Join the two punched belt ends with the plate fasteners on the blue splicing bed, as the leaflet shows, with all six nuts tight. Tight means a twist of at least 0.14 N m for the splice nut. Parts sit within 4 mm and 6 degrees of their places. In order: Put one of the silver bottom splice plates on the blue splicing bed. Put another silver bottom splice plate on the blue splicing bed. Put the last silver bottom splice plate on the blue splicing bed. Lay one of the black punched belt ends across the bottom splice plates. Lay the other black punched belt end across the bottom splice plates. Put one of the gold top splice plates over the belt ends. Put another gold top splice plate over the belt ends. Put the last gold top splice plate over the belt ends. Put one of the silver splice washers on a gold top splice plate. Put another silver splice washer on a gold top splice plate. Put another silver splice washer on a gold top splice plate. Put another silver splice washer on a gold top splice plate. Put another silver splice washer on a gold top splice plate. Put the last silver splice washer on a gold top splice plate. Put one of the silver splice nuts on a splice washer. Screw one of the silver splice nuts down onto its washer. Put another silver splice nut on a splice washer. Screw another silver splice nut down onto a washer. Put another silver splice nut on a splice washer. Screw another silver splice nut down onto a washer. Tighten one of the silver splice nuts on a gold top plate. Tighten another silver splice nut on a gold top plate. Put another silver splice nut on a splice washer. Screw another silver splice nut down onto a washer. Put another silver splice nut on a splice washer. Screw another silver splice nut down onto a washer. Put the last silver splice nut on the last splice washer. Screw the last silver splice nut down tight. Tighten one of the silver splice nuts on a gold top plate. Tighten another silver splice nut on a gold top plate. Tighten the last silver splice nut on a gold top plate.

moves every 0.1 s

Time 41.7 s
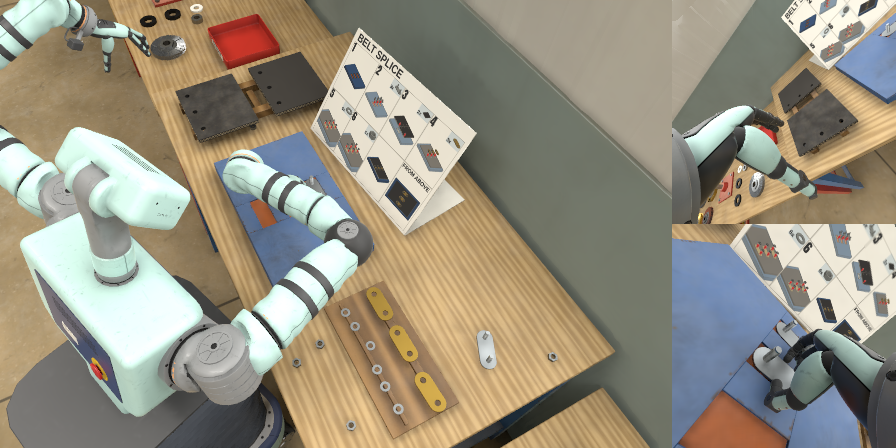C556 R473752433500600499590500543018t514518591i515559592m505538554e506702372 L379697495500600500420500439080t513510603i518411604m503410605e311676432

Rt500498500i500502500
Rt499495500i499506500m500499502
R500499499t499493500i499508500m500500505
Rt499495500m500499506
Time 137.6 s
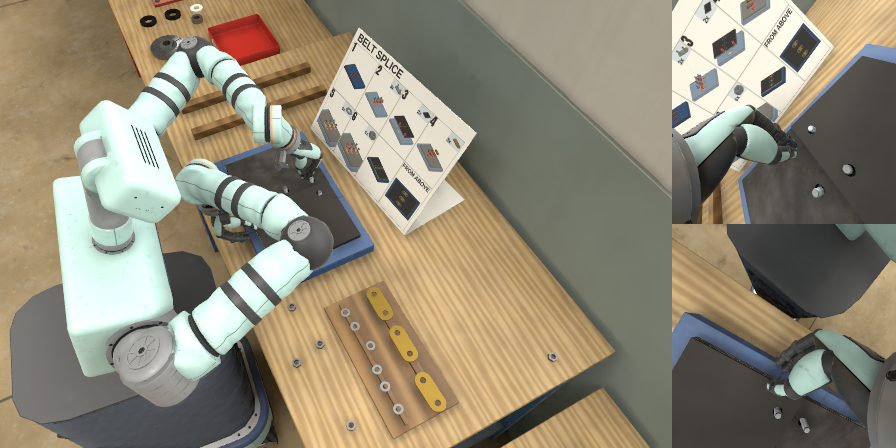C556 R452745407575564516437577486022t512522605i517556605m503556605e487685362 L482736441489599495411488456000t512466605i518458605m503458605e420691491

L486510499504499492500t501488495i499509496m500504498
L490510499503499494500t502484493i499511495m501505497
L494509499503500496500
L497507499502500497500
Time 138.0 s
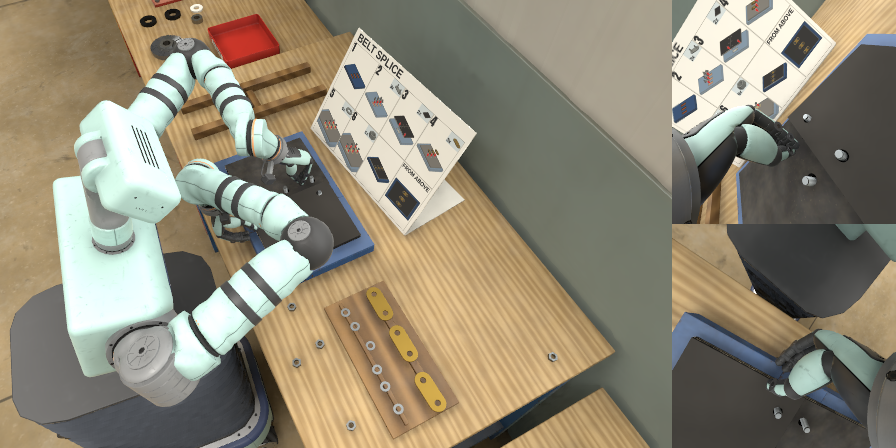C556 R452745407575564515437577486022t512522605i517556605m503556605e487685362 L479741441498600500411498455000t513462603i521462604m504460604e417694493

L498504499t502488495i496507497m500504498
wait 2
Li497508496
hold
Li498509496
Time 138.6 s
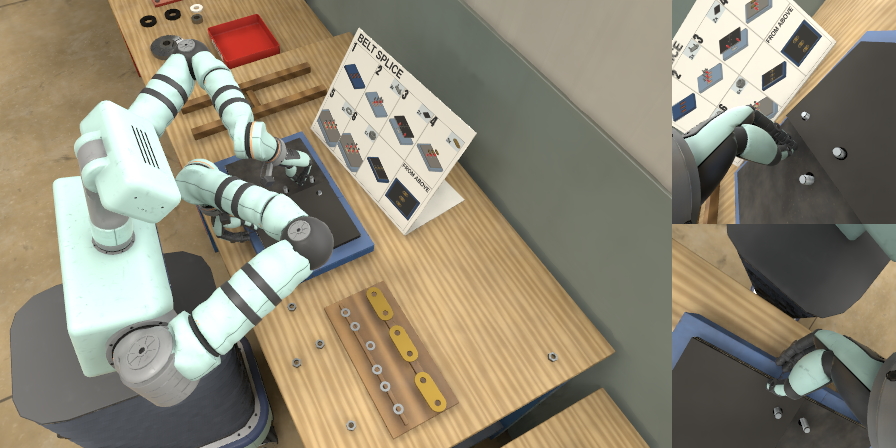C556 R452745407575564515437577486022t512522605i517556605m503556605e487685362 L479742441499600500411499455000t511461602i518461604m504459605e416694493

hold
L500501499
L500503499i496506497
L500504498t502490496
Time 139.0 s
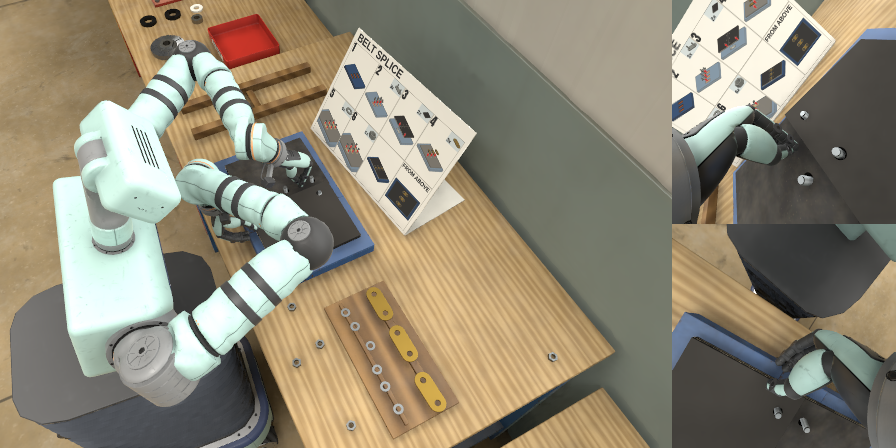C556 R452745407575564515437577486022t512522605i517556605m503556605e487685362 L479744442499600500411499455000t512460602i519462604m504459605e417695493

L500504497
L500502497i499508497
L501501496
L501500496
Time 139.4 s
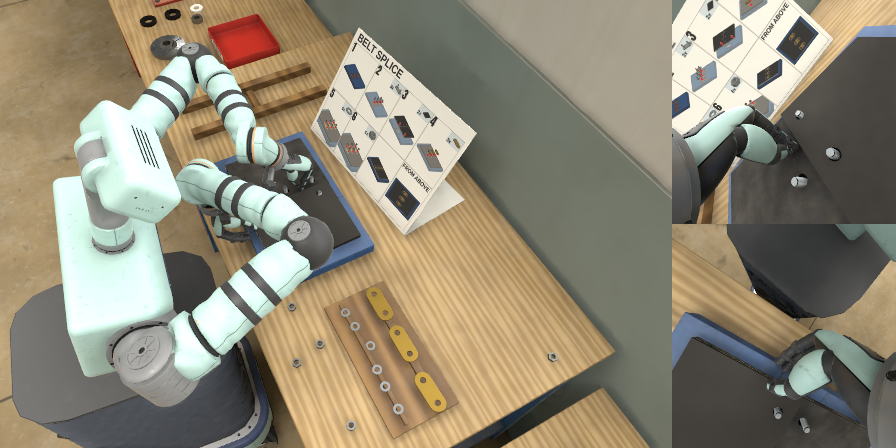C556 R452745407575564515437577486022t512522605i517556605m503556605e487685362 L480745441499600500411499455000t512460602i519463604m504459605e418696492

L500499497t503493497i498504498m500504498
L500498497t502493497
L500498497
L500498497
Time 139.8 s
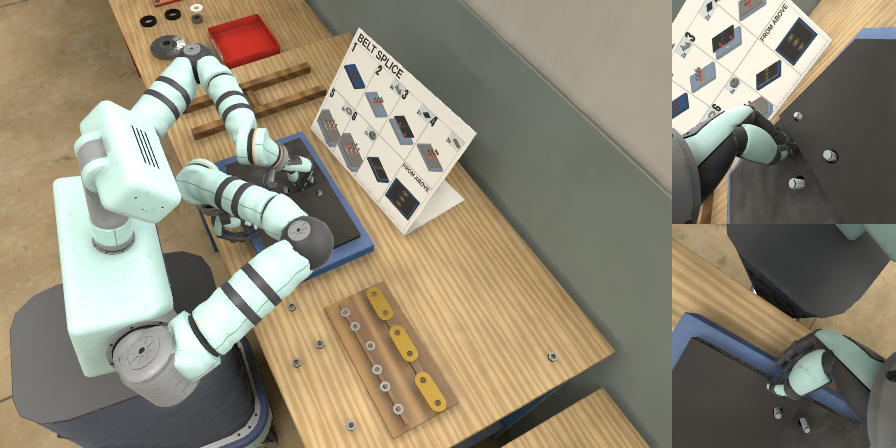C556 R452745407575564515437577486022t512522605i517556605m503556605e487685362 L480745440499600500411499455000t511460602i518463604m503459605e419697492

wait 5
L500499498
L500499497
hold
Li499504498
hold
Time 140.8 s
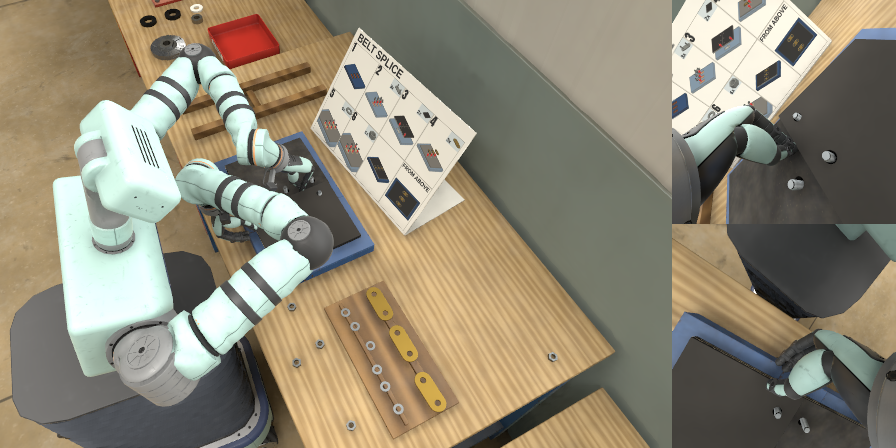C556 R452745407575564515437577486022t512522605i517556605m503556605e487685362 L480745440499600500411499455000t511461602i518463604m503459605e419697492

hold
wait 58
L500499497
hold
L500499497
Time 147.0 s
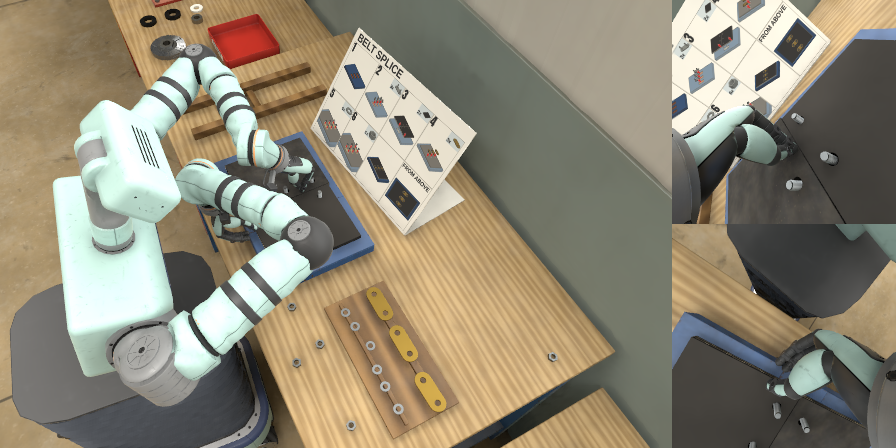C556 R452745407575564515437577486022t512522605i517556605m503556605e487685362 L480746439499600500411499455000t511461602i518463604m503459605e420697492

hold
hold
hold
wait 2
L500498498
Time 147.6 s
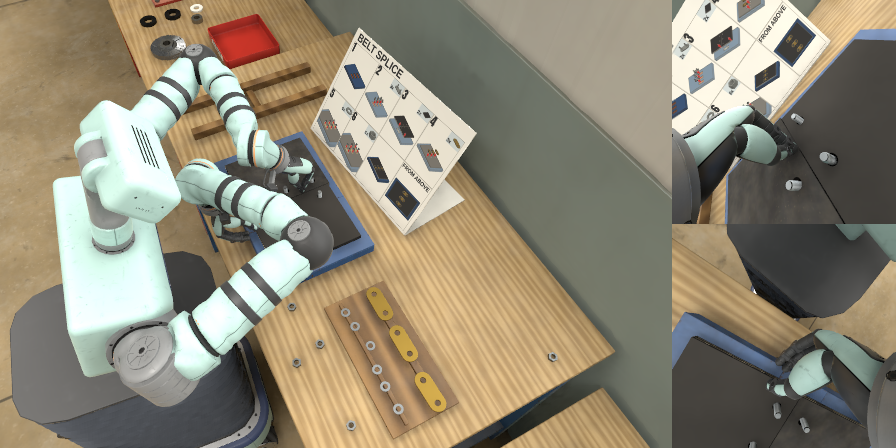C556 R452745407575564515437577486022t512522605i517556605m503556605e487685362 L480746439499600500411499455000t511461602i518463604m503459605e420697492

hold
hold
hold
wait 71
R498491499e501500499 L499490500
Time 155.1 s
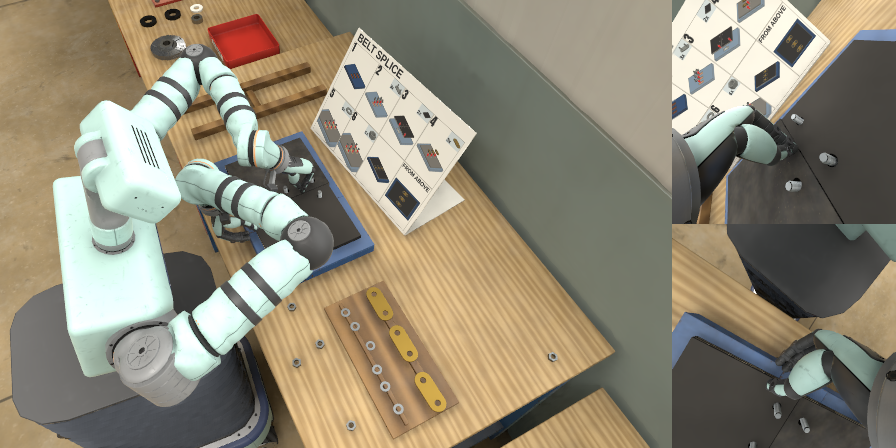C556 R452745407575564515437577486022t512522605i517556605m503556605e487685362 L480745439499600500411499455000t511461602i518463604m503459605e420697491

R498482498500501501500 L498481501500501500500
R501474496500503503500 L496473504500503500500
R504468493500505505500 L494468509500505500500
R510470489501510508500 L491469516500508500500
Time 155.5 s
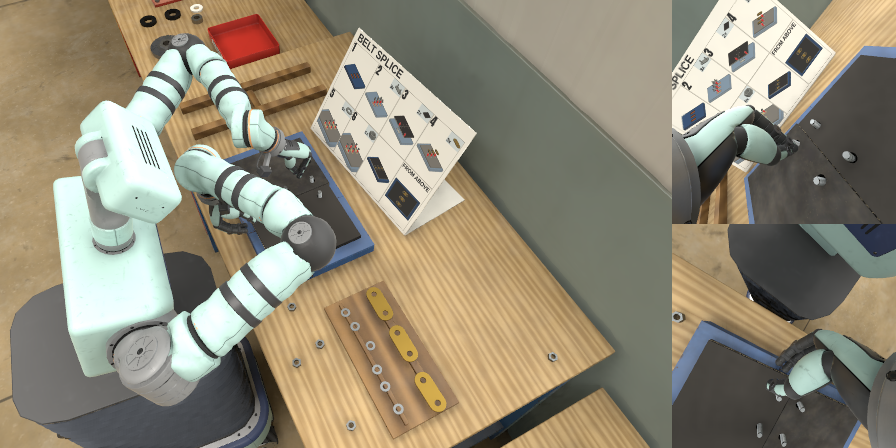C556 R453733405572569511432573490022t512522605i517556605m503556605e488678358 L479733443499600500408499461000t511461602i518463604m503459605e415691493

R515474485501514510500 L488473521500511500500
R517479483500515510500 L489479521500513501500
R518483482500515510500 L491483519500514501500
R519484482501516510500 L493487515500515500500
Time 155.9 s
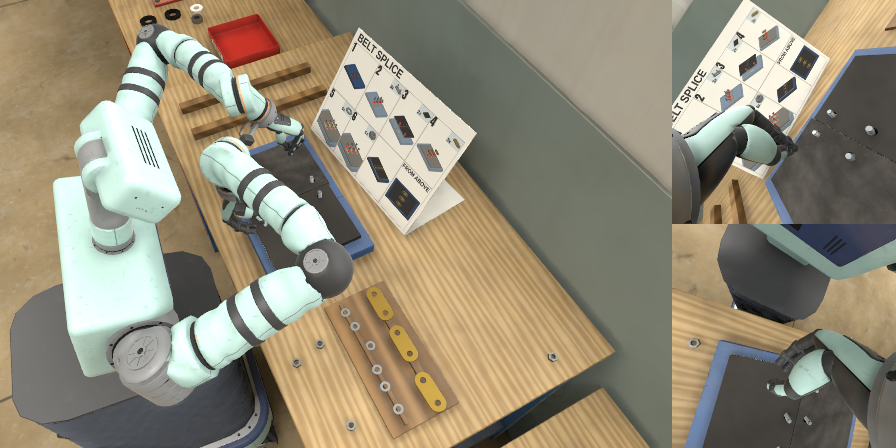C556 R460725397561579497421561508022t512522605i517556605m503556605e495675344 L474725452498600500402498480000t511461602i518463604m503459605e398687496

R519485483501516510500 L494490512500515500500
R519487484502516509500 L495492509500515500500
R520489484502517508500 L496494508500515500500
R520491484503517507500 L497495507500515500500
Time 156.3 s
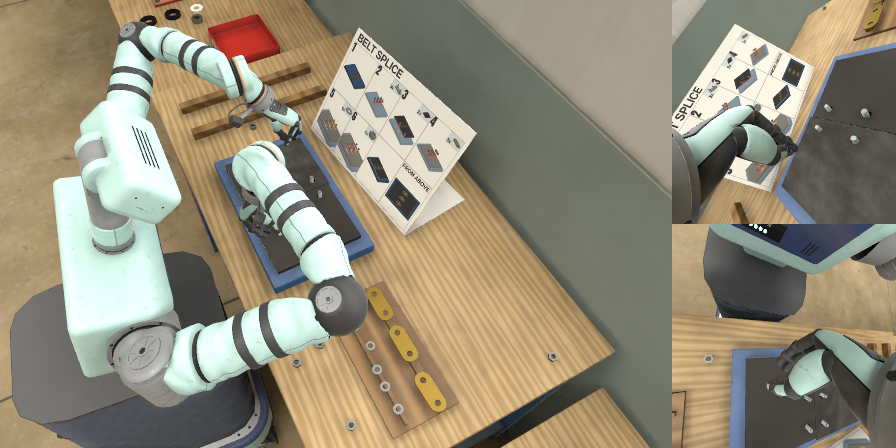C556 R469721390546587486418548531022t512522605i517556605m503556605e500675329 L472723456499600500400499503000t511460602i518463604m503459605e388686497

R519493485504517506500 L498496506500515500500
R518495485504518505500 L498497505500515500500
R518496485504518505500 L498497504500515500500
R519496486505518504500 L498498505500515500500
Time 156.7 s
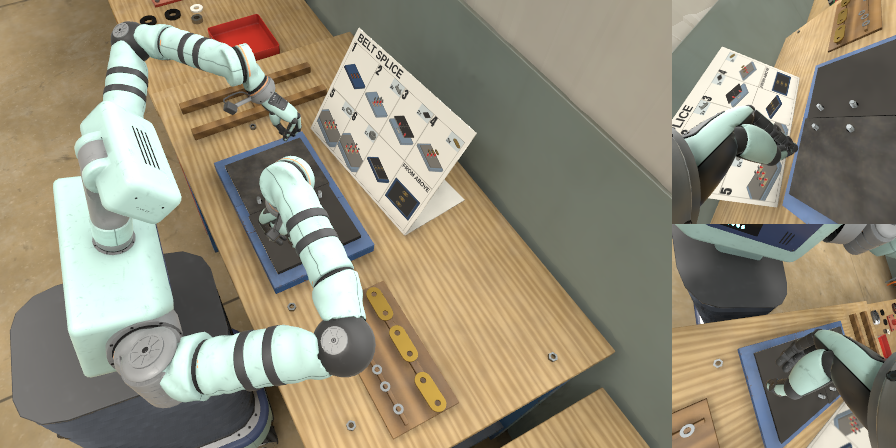C556 R477719384534592481426539555022t512522605i517556605m503556605e502677315 L472722459499600500404499526000t511460602i518463604m503459605e384686496

R519496486505518503500 L498498505500515500500
R519497486505517503500 L498497504500516500500
R518497486505517504500 L498497504500515500500
R518497486505518504500 L498498504500515500500
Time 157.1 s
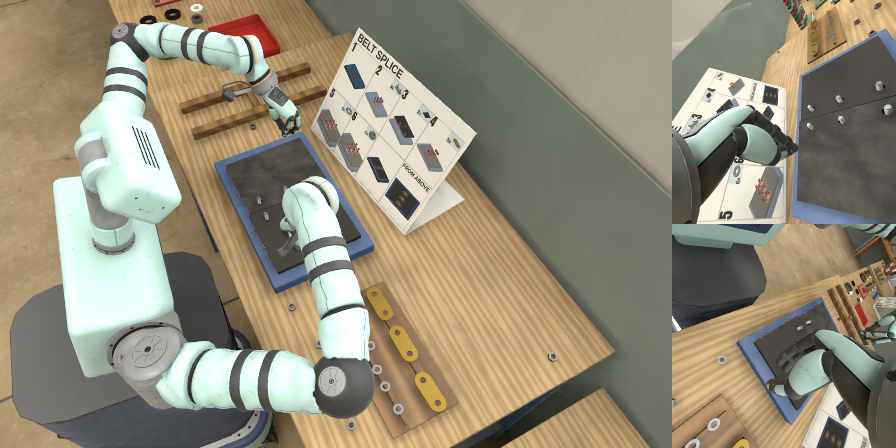C556 R484718379525595480440531574022t512522605i517556605m503556605e502679301 L471721461499600500411499546000t511460602i518463604m503459605e383686496

R518498486505518503500 L498498504500515500500
R517498486505518503500 L498497504500514500500
R516497486505518503500 L498497504500513501500
R517497486505518503500 L498498503500510501500
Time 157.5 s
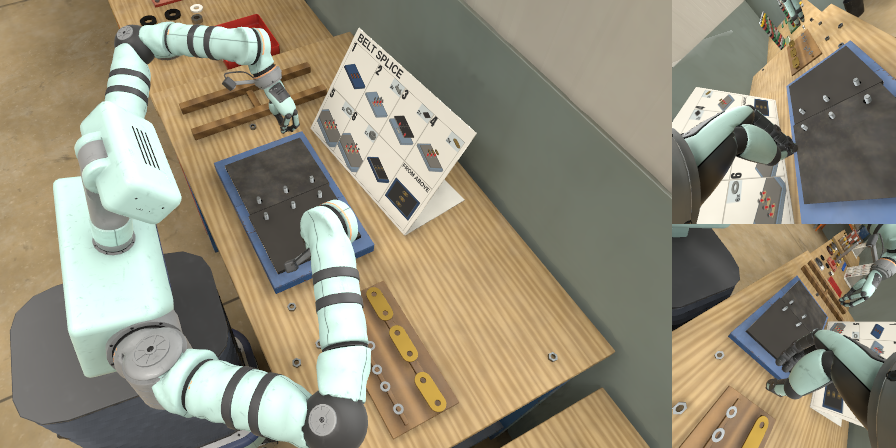C556 R493718372513598483465521591022t512522605i517556605m503556605e499680289 L471721464499600500424499565000t511460602i518463604m503459605e385688497

R518497487506517503500 L499498501500507500500
R519498487505517503500 L499498500500504500500
R519498485505518503500
R520499485504518502500
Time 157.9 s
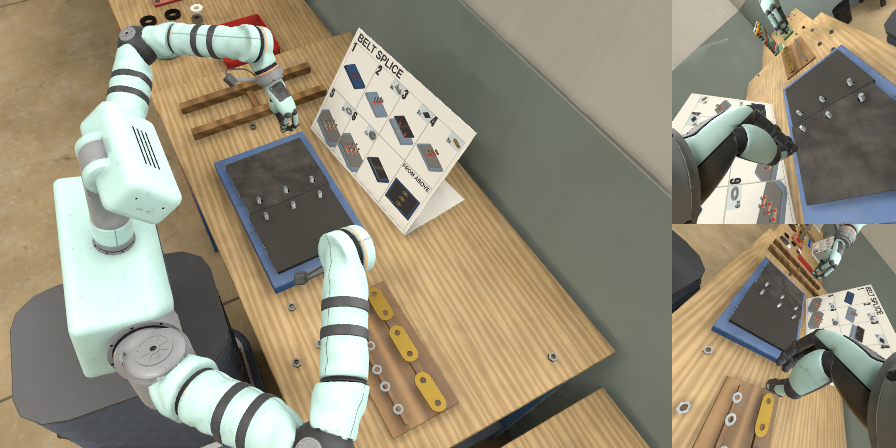C556 R500718367505599488487513598022t512522605i517556605m503556605e495682279 L471721464499600500428499569000t511460602i518463604m503459605e386689497

R522500484504518501500
R522502483503519501500
R522503482502519500500
R523505482502519499500
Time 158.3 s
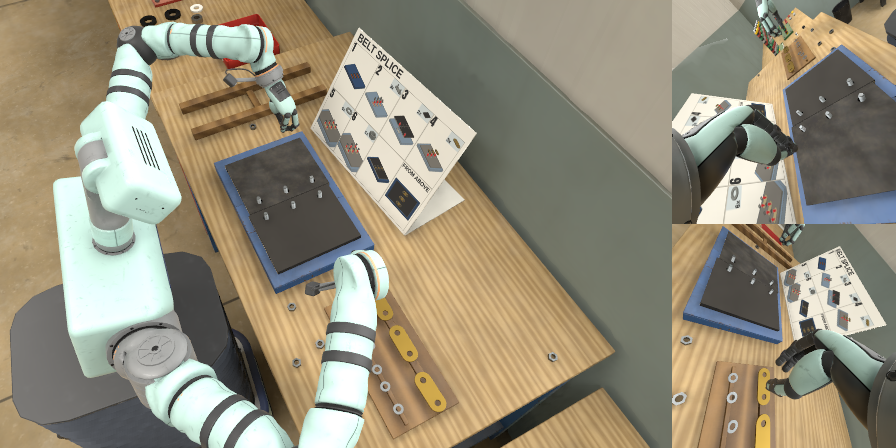C556 R512719359500600492519508598022t512522605i517556605m503556605e490683271 L471721464499600500428499569000t511460602i518463604m503459605e386689497

R524506482502519499500
R524505482501519499500
R525505481501519498500
R525505481501519498500
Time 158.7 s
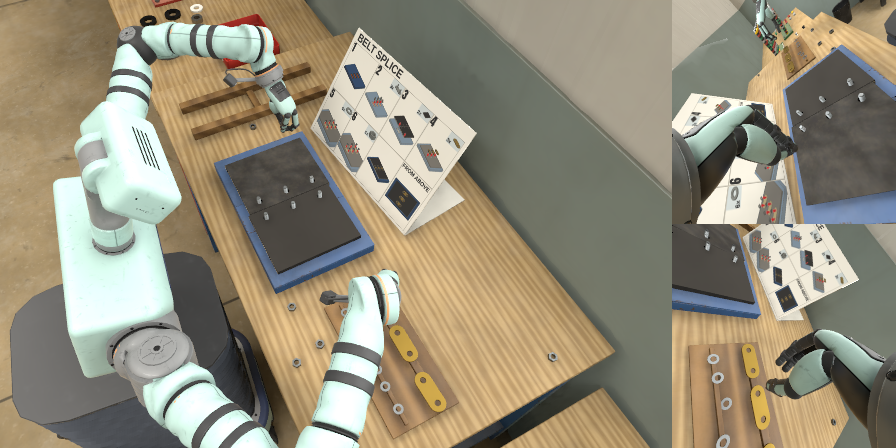C556 R523722352499600495547505588022t512522605i517556605m503556605e486683266 L471721464499600500428499569000t511460602i518463604m503459605e386689497

R524505481501518499500
R524506481501518499500
R524506481501519498500
R524505481501519498500
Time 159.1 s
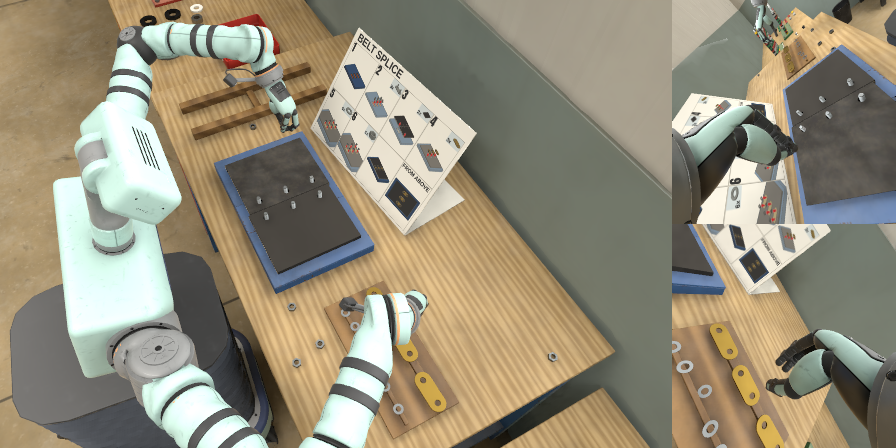C556 R534725343499600497570503571022t512522605i517556605m503556605e484684263 L471721464499600500428499569000t511460602i518463604m503459605e386689497

R525505481501519499500
R524505483501519499500
R523504484501518498500
R520504485501515498500
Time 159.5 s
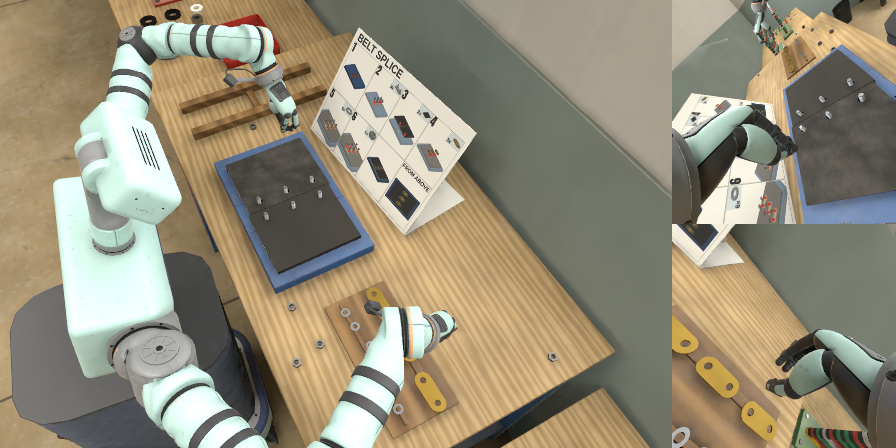C556 R546728336500600499587501549022t512522605i517556605m503556605e484685263 L471721464499600500428499569000t511460602i518463604m503459605e386689497

R517504487501513499500
R513502490500510499500
R509501493500507499500
R504500496500504499500
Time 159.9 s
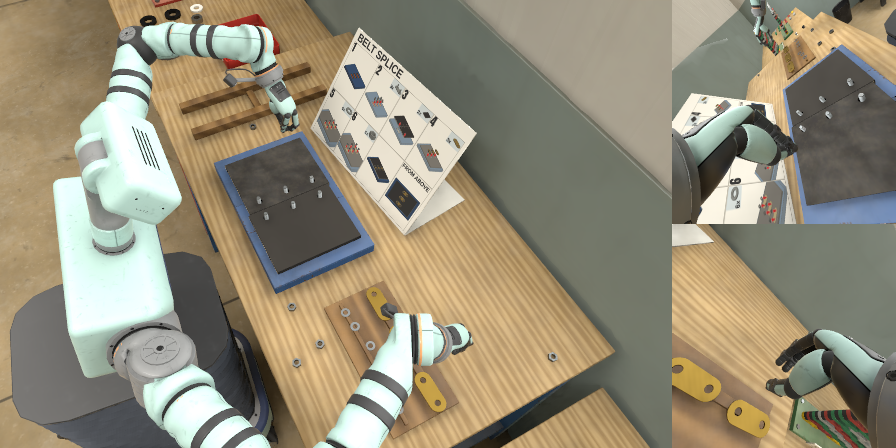C556 R551730332500600500593500537022t512522605i517556605m503556605e485686263 L471721464498600500428499569000t511460602i518463604m503459605e386689497

hold
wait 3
L499499500
L499499501
R499498501
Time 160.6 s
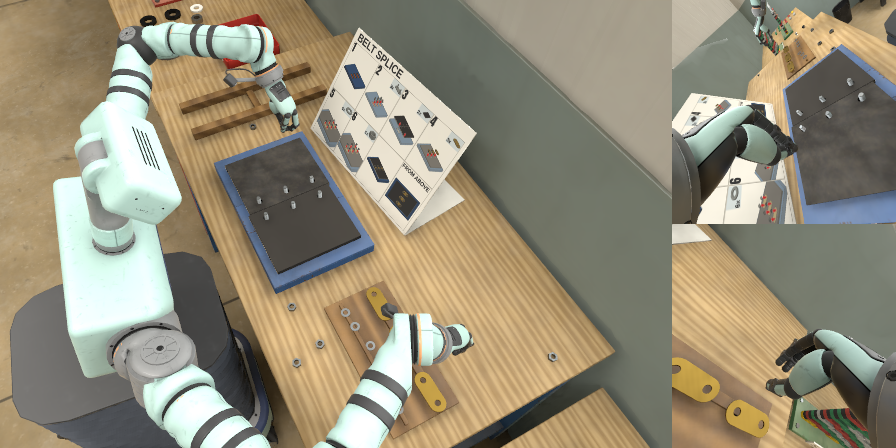C556 R551730332501600499593499536022t512522605i517556605m503556605e485686263 L471721464498600500428499569000t511460602i518463604m503459605e386689497

hold
hold
hold
hold
B496506503
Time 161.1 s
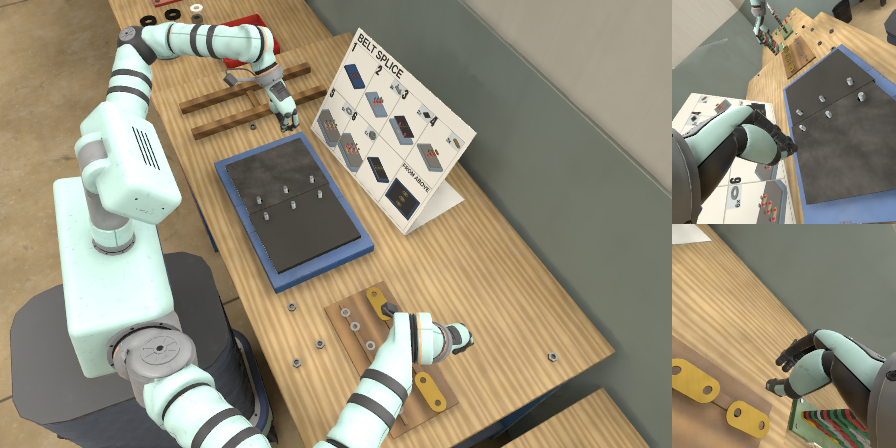C556 R551730333501600500593499537022t512522605i517556605m503556605e485686264 L471721464498600500428499569000t511460602i518463604m503459605e386689497

B488518508
B479530513
B473539516
L492499505500500499500 B470543518
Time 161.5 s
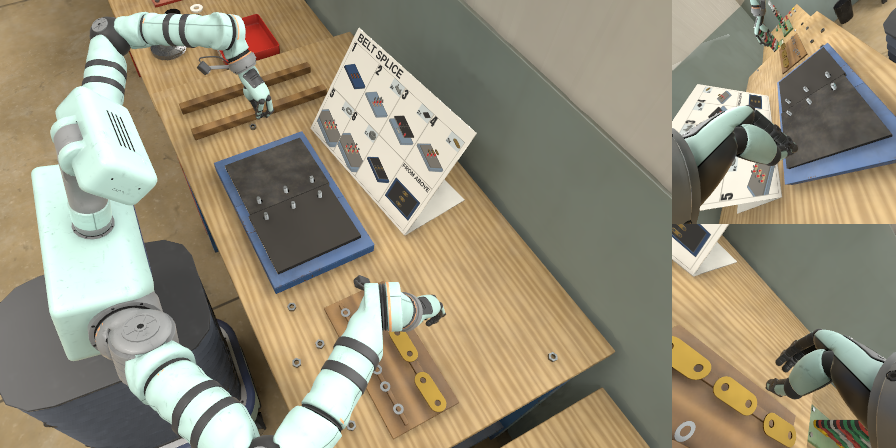C556 R537729349501600499591499541022t512522605i517556605m503556605e476685275 L451721478499600500425499566000t511460602i518463604m503459605e368688505

L497499501 B471542519
B475537517
B481528512
B490515506
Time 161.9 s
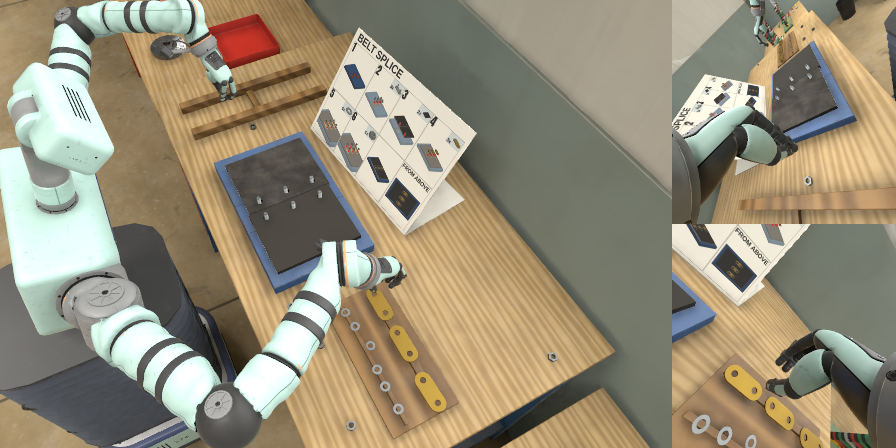C556 R523729367501600499590499544022t512522605i517556605m503556605e464686291 L431721491499600500422499563000t511460602i518463604m503459605e346689515

L503498496
hold
hold
hold
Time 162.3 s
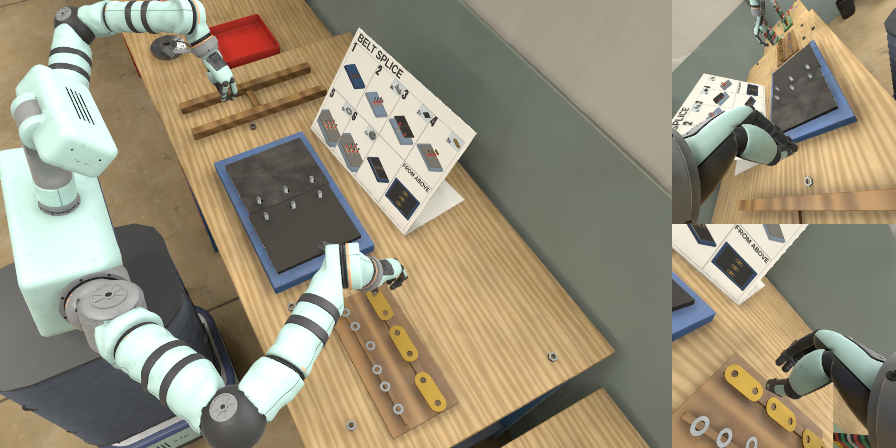C556 R524730366501600500590500544022t512522605i517556605m503556605e463686292 L432721490498600500422498563000t511460602i518463604m503459605e344689516

hold
hold
hold
hold
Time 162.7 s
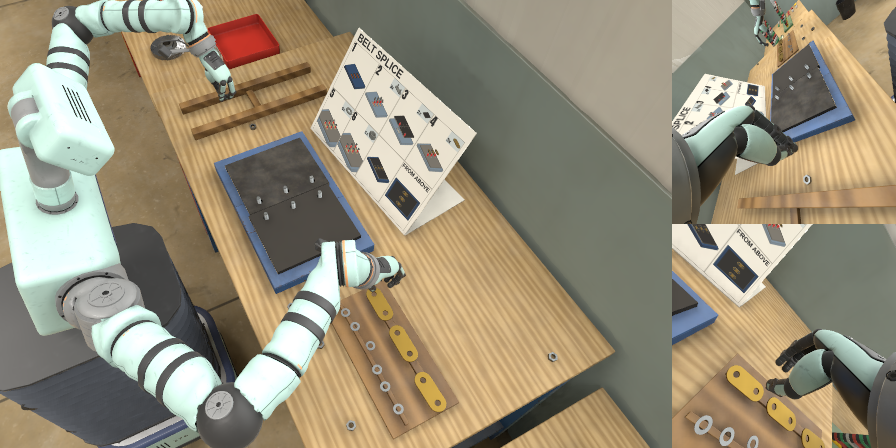C556 R523730366501600499590499544022t512522605i517556605m503556605e463686292 L431721491499600500422499563000t511460602i518463604m503459605e344689516

hold
hold
hold
hold
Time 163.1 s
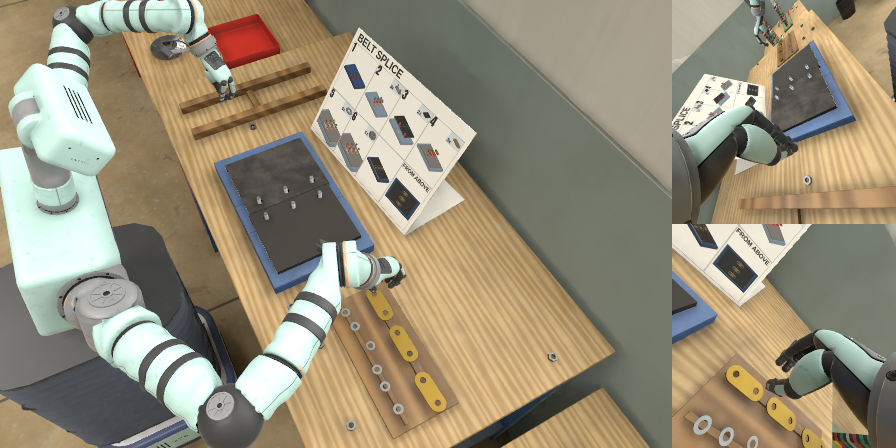C556 R523730366501600500590499544022t512522605i517556605m503556605e463686292 L431721490499600500422499563000t511460602i518463604m503459605e344689516

hold
hold
hold
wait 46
R499505500
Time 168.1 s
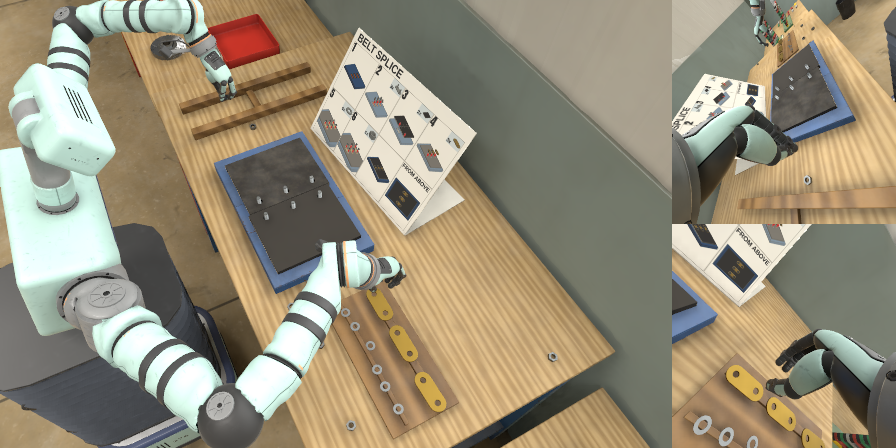C556 R523730366501600500590499544022t512522605i517556605m503556605e463686292 L431721490499600500422499563000t511460602i518463604m503459605e344689516

R500512501t500494500i500506500m500506500
R501517501t500488500i500512500m500512500
R501520500t500488500i500512500m500512500
R501522500500499500500m500508500
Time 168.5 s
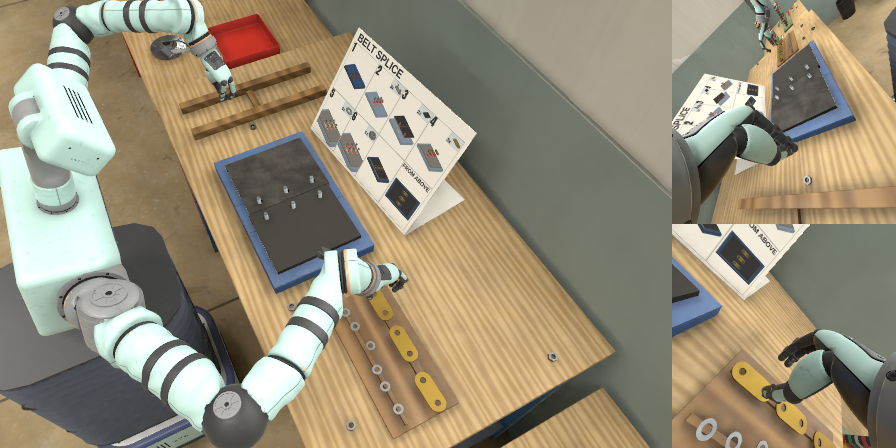C556 R524739367501600499589499545043t512512605i517567605m503567605e464688292 L431721490499600500422499563000t511460602i518463604m503459605e344689516

R500523501
R499521501
R499519501
R499517500
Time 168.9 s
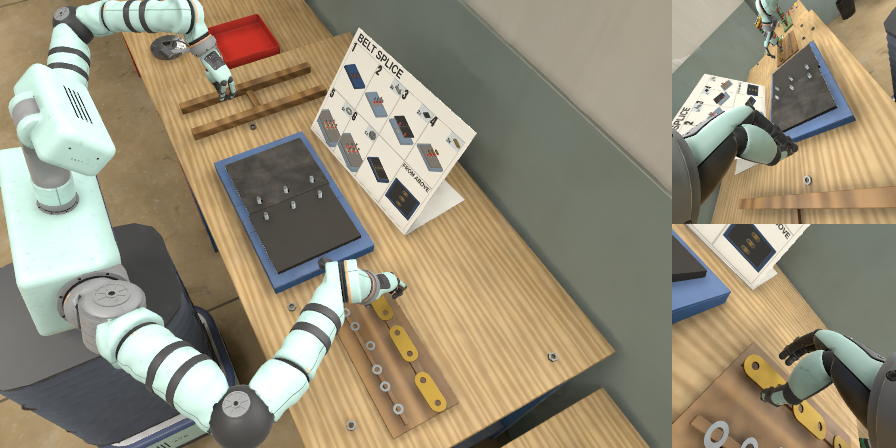C556 R524748367501600499589500545047t512510605i517569605m503569605e466692293 L431721490499600500422499563000t511460602i518463604m503459605e344689516

R499514499
R499510499
R499507499
R499504499
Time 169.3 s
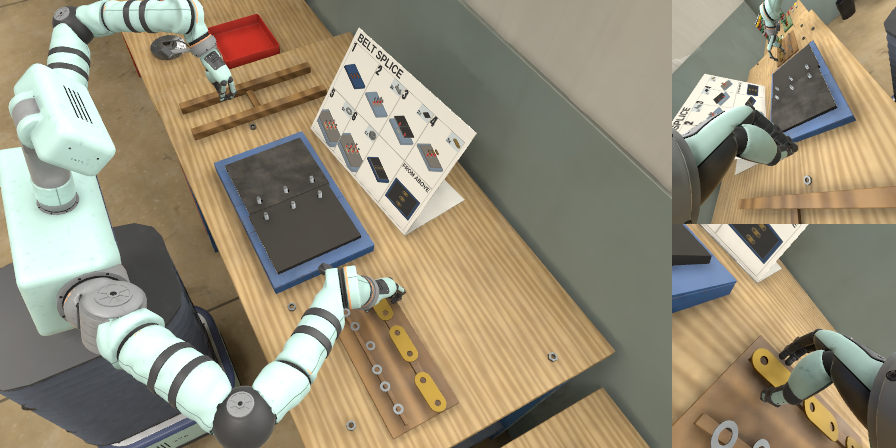C556 R524753367501600499589500545047t512510605i517569605m503569605e466694293 L431721490499600500422499563000t511460602i518463604m503459605e344689516

hold
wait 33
Rt500503500i500498500m500498500
Rt500506500i500495500m500495500
hold
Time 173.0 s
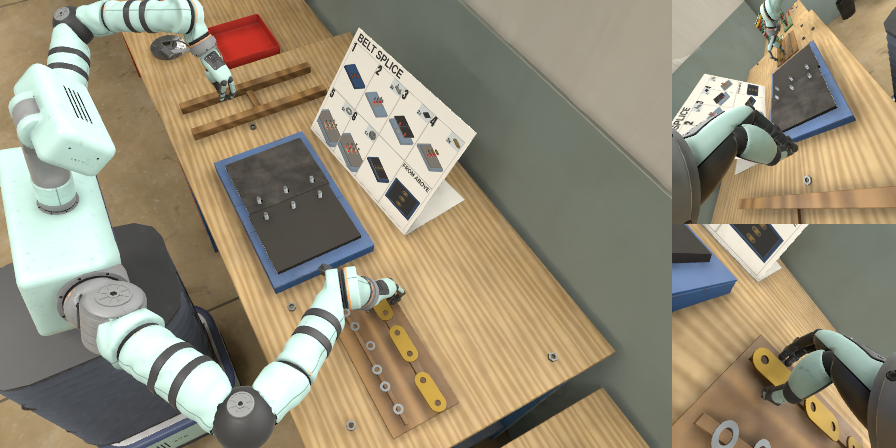C556 R524754367501600499589500545043t512512605i517567605m503567605e466694293 L431721490499600500422499563000t511460602i518463604m503459605e344689516

Rt500505500i500495500m500495500
Rt500505500i500495500m500495500
Ri500495500m500495500
Rt500505500i500495500m500495500
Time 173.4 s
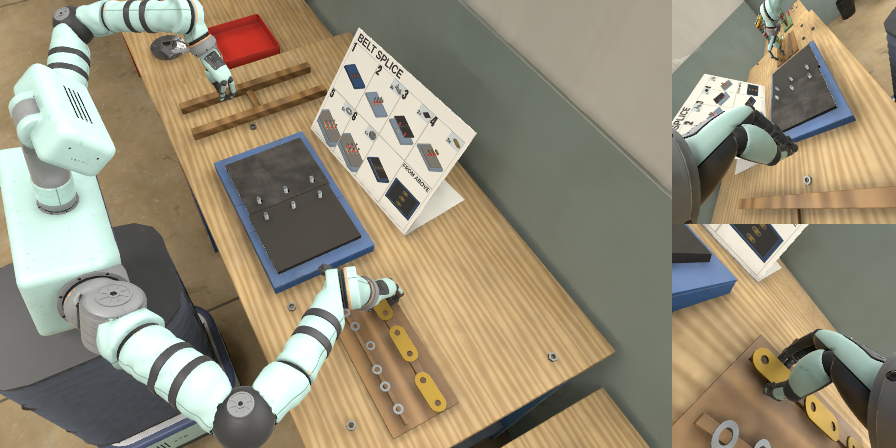C556 R524754367501600499589500545032t512517605i517561606m503561605e466694293 L431721490499600500422499563000t511460602i518463604m503459605e344689516

Rt500502499i500499500m500499500
Rt501507498i500497499m500499499
Rt501511498i500494499m500498499
Rt501512498i500493499m500497499
Rm500496499
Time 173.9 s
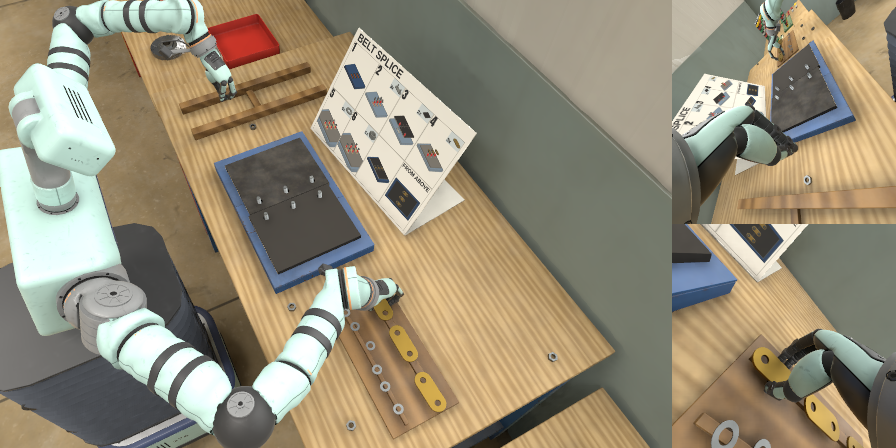C556 R524754367501600499589500545030t513519605i517561606m503561605e466694293 L431721490499600500422499563000t511460602i518463604m503459605e344689516

Ri500492498
hold
hold
R499494500
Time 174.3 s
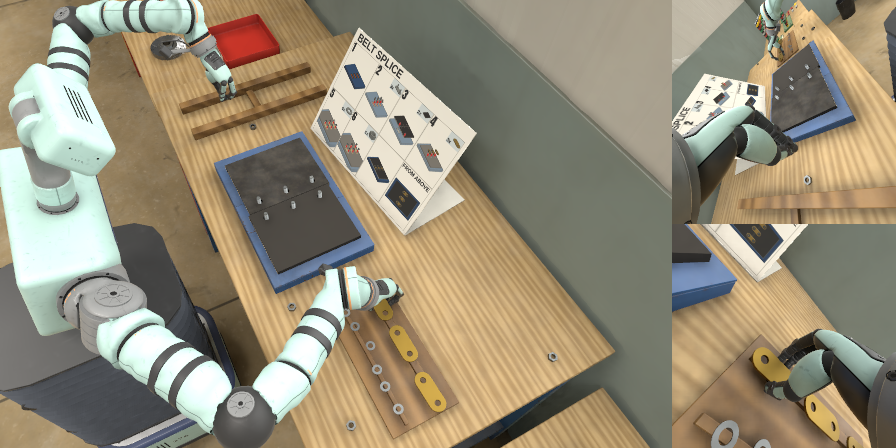C556 R524753367501600499589500545030t513518605i518560605m503561605e466694293 L431721490499600500422499563000t511460602i518463604m503459605e344689516

R499490500
R499487499
R499486499
R499486500
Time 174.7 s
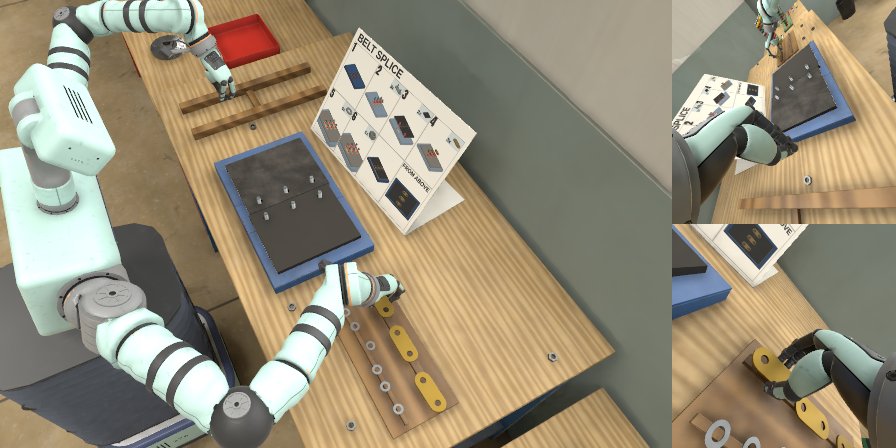C556 R524748367501600499589500545030t513518605i518560605m503561605e466693293 L431721490499600500422499563000t511460602i518463604m503459605e344689516

R498487501
hold
R499497499
hold
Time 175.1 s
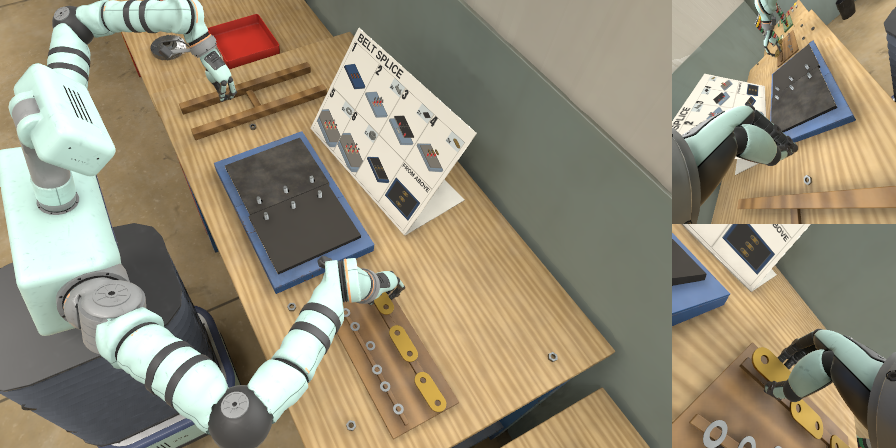C556 R524746367501600499589499545030t513518605i518560605m503561605e465692293 L431721490499600500422499563000t511460602i518463604m503459605e344689516

hold
hold
R499498500
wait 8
Rt500512498
hold
hold
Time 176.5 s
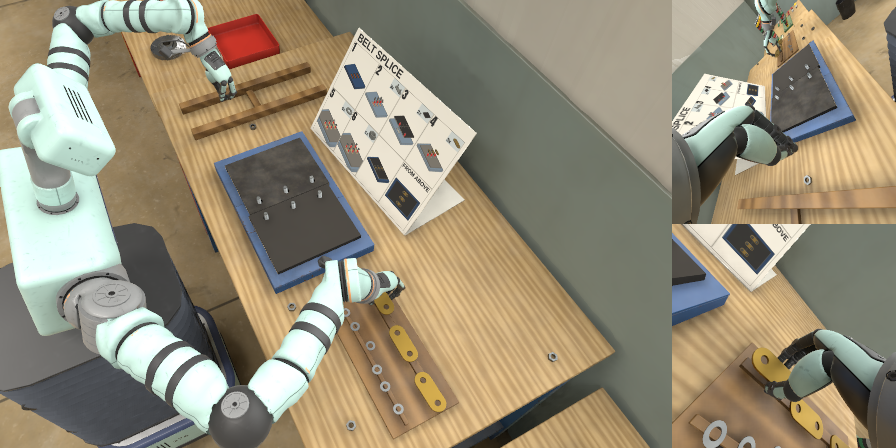C556 R524746367501600499589500545030t512518605i518560605m503561605e465692293 L431721490499600500422499563000t511460602i518463604m503459605e344689516

hold
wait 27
Rt502512497m501496499
hold
hold
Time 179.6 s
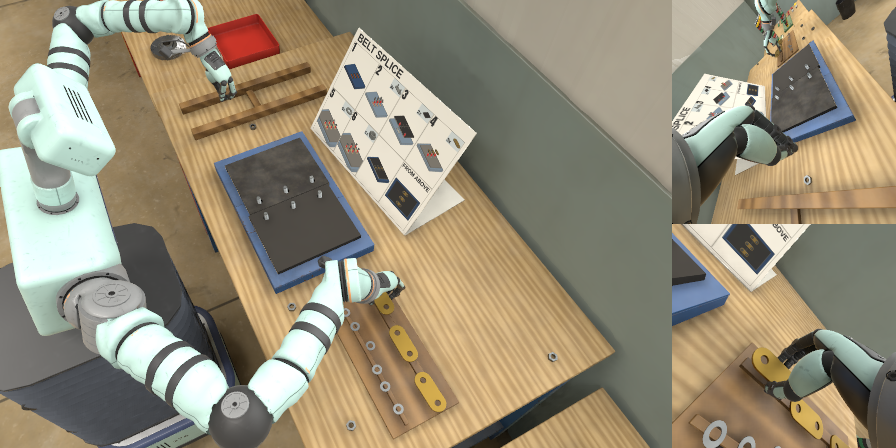C556 R524746367501600499589500545030t513518605i518560605m504561605e465692293 L431721490499600500422499563000t511460602i518463604m503459605e344689516

hold
hold
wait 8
R498492502
R497485504
